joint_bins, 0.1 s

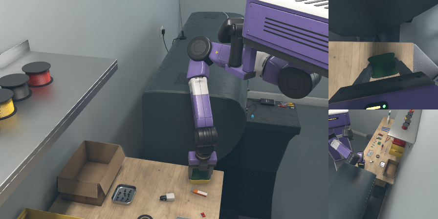R joints -20 96 -142 127 -121 61 6, 522 236 20, 23 -13 -97, -51 -86 0, 71. Torso joints 591. Camera -339 971 1003, 73 -47 -50, -54 -84 1

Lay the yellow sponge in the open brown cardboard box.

128 127 128 129 127 129 129 159 128
